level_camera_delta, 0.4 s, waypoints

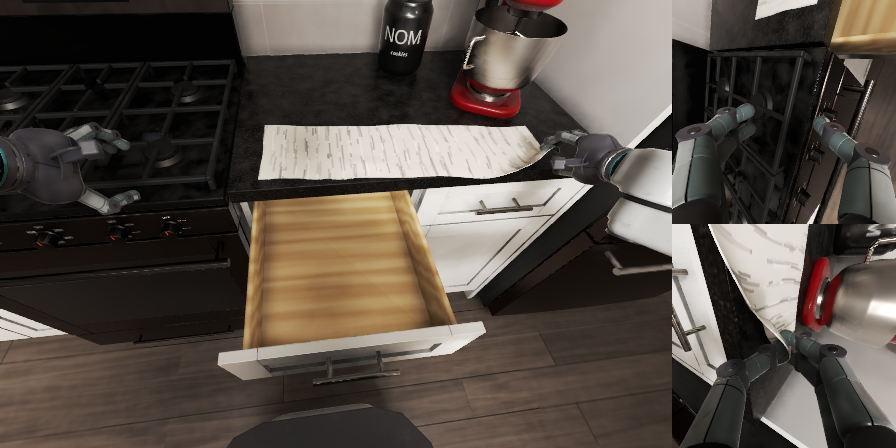R 483 388 500, -2 48 88, -15 -87 47, 0, tips 0 -4 145, 12 2 146, -12 1 147. L -345 327 344, 10 71 70, 25 66 -71, 65, tips 0 42 146, 12 -40 147, -12 -40 147. Camera 1353, 2 81 59, 100 -2 0

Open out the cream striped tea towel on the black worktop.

R417372563497477452500t500529481i500476486m500475485 L500500500500500500501t500500500i500499500m500499500
